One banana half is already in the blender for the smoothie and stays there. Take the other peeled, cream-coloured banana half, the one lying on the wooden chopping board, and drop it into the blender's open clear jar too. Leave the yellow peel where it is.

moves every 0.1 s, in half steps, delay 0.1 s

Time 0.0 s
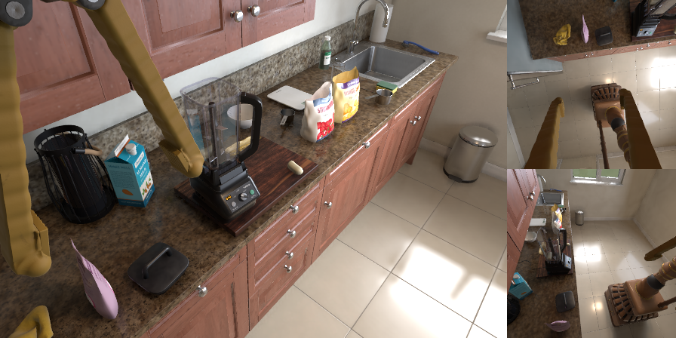C540 R475566303500600500567500574140

hold
R506506511
R513514528
R523526548500502500500
R533538568500502500496
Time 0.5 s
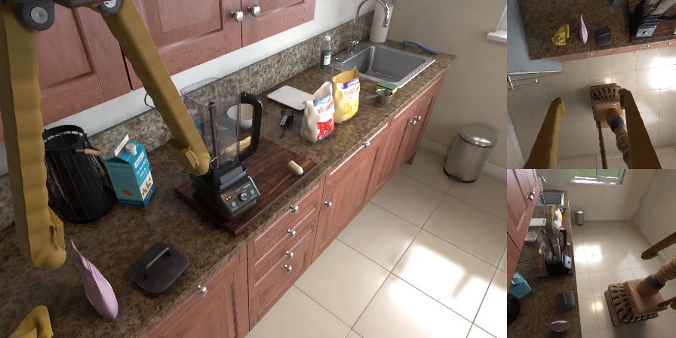C540 R477569307500600500567501574140

R540546580
R542550586502502499496
R543550588504504499500
R544550589504504499496
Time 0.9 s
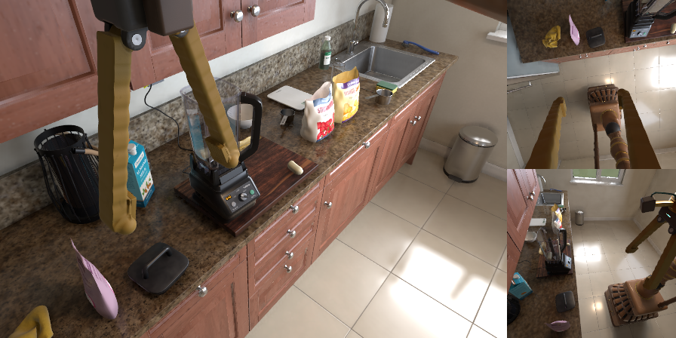C540 R485579324499600498568502573132

R544548589
R542550591503502498495
R543550592
R543550592504502499495
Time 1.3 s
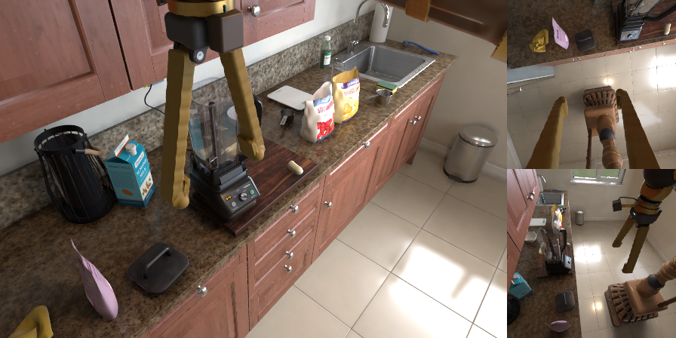C540 R495591346499600498570502572123

R542550591504504499500
R542552591505504496496
R542554591
R543552588504502499496
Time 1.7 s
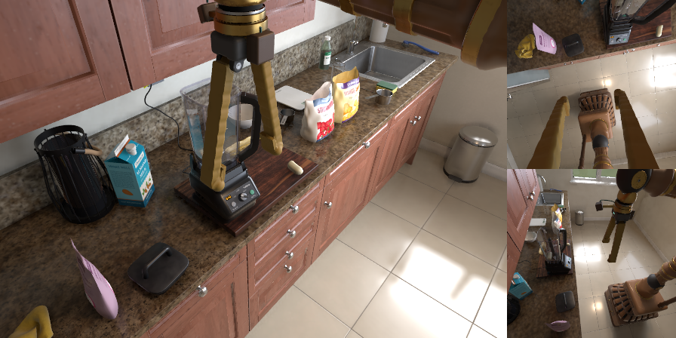C540 R505602365499600498571502570115

R543550588504502499500
R544550589503502498496
R542552591503502498500
R542552591503504498496
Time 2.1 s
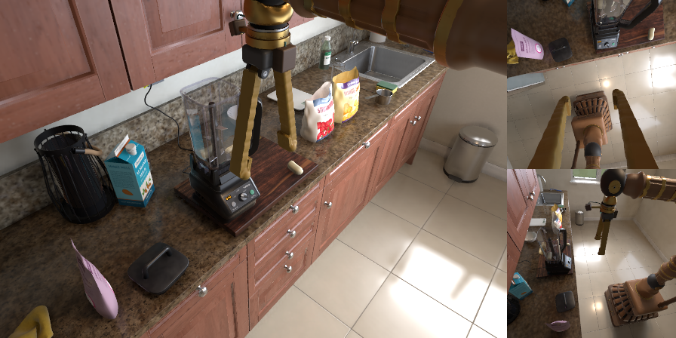C540 R514613384499600498572502569107

R541552589
R539552593505502496495
R539550593
R538552591503502498496
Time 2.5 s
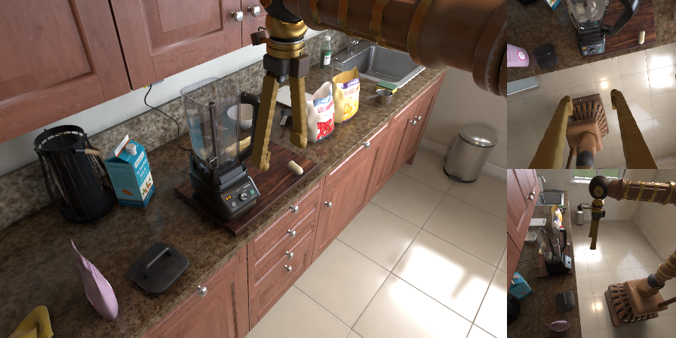C540 R521623401500600499574501568098

R537552590503504498500
R537552590504504499495
R535552591
R536552593503502498496
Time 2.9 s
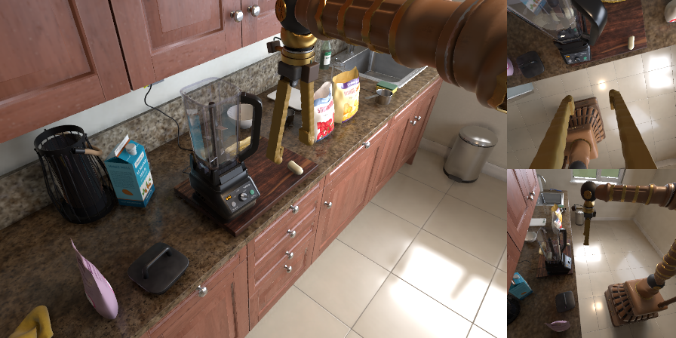C540 R530634420499600499575501566090

R535554594
R532554593502504499495
R531556592
R528556591504504499496
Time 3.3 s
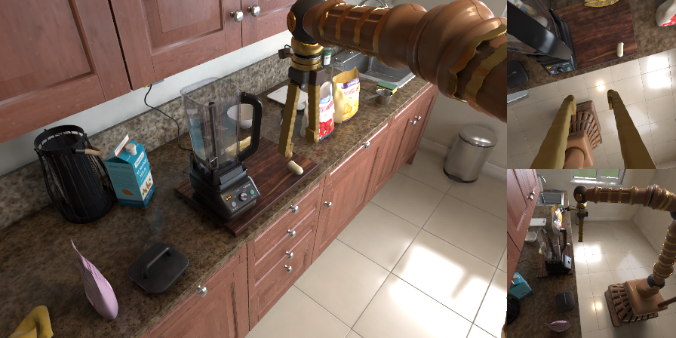C540 R538648443500600498577501564082

R526556593
R520556595502504499495
R516562595502504499500
R512562593503504500496
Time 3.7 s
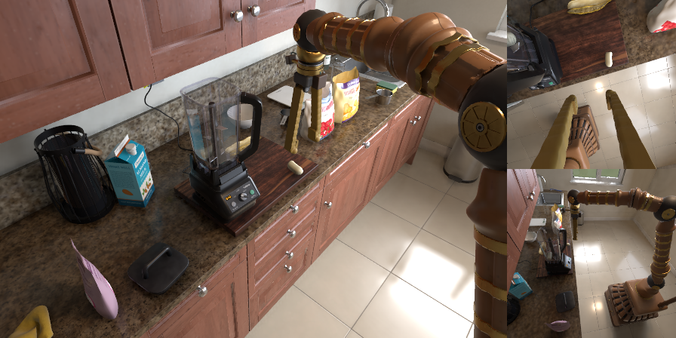C540 R542658460500600498578501562074

R511562592504504499500
R509564590
R505568584503504500500
R502574580
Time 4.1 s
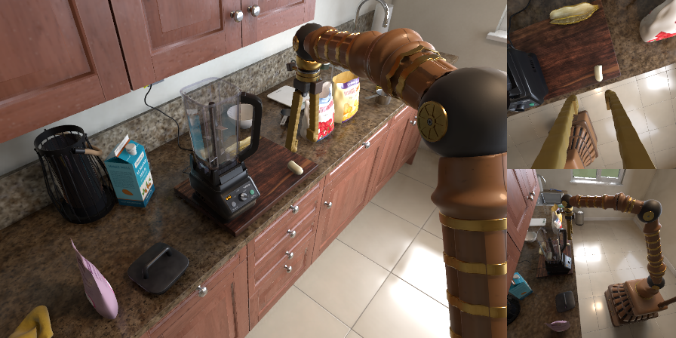C540 R544672480500600499580501561070

R498574568503504500500
R498572551
R498560531
R498546514
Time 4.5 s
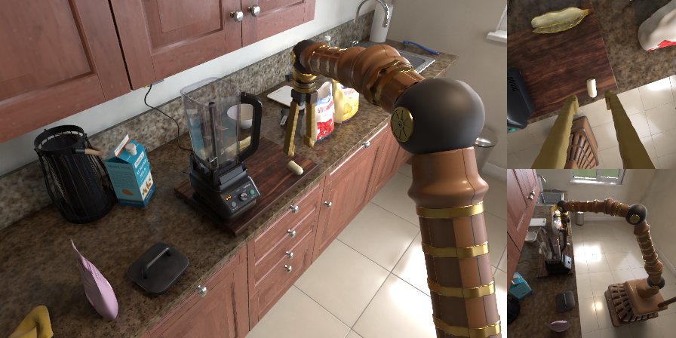C540 R544688493500600499581501559070

R498528504
R498512501
hold
hold
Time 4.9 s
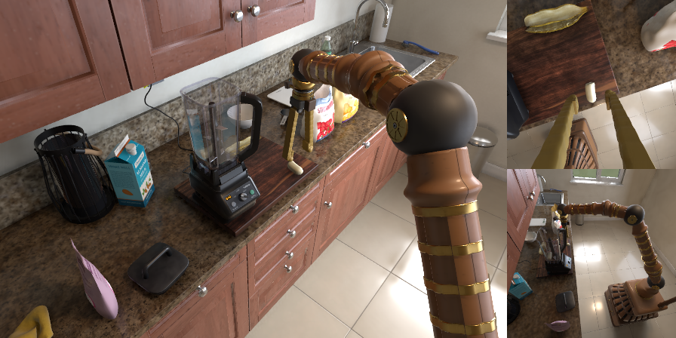C540 R544693494500600500581500559070

R500502500
R500520500
R502540499500500500497
R503552500500500500507
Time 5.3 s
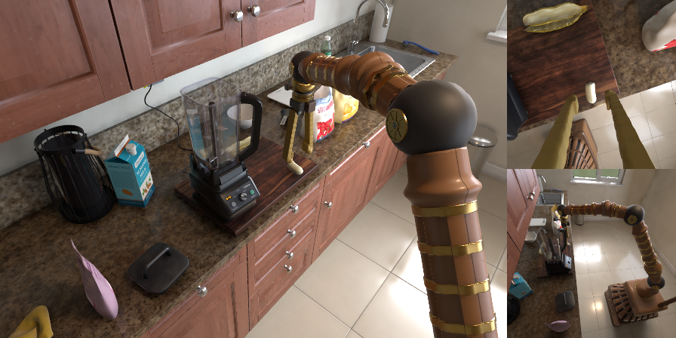C540 R544697494500600500581500559070

R503554500500500500504
R503550500
R502544499500500500490
R502534499500500500478
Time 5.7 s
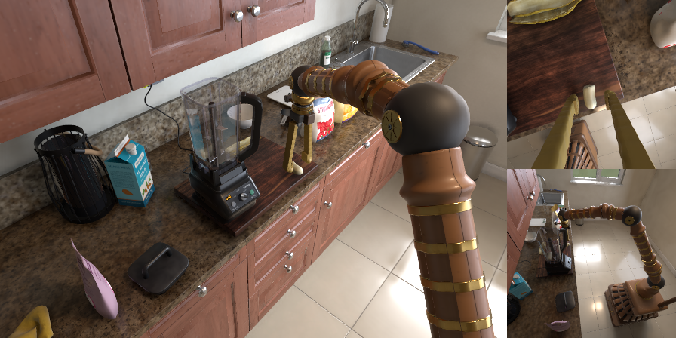C540 R544708494500600500581500559067

R500524500
R500512500
R500504500
hold
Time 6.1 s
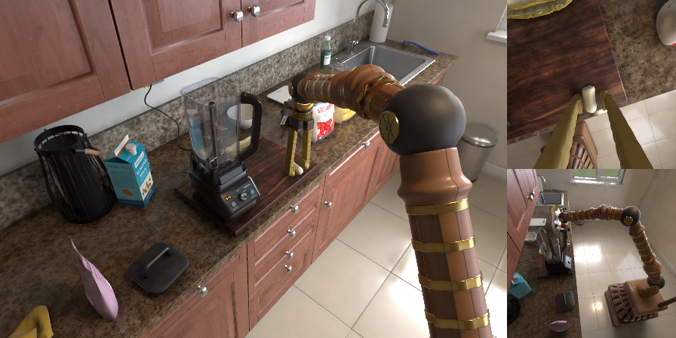C540 R545712494500600500581500559046

R500500500500500500479
hold
hold
hold
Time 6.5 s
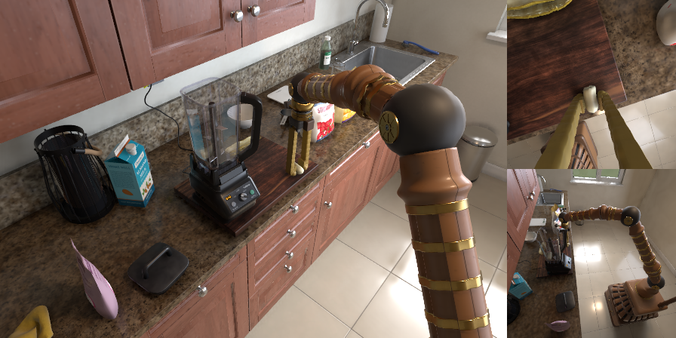C540 R545712494500600500581500559030

hold
hold
hold
R500498500500500500496
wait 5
R499484498
